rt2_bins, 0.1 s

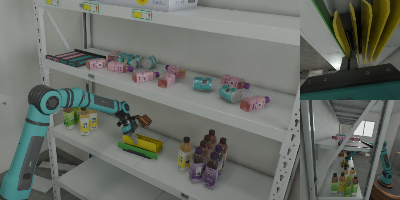R 776 -322 74, -3 -49 -87, 100 -6 0, 3. Base. Camera -661 -961 1043, 85 33 -40, 38 -92 5

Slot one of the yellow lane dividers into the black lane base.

0 124 139 137 128 128 126 255 128 128 128
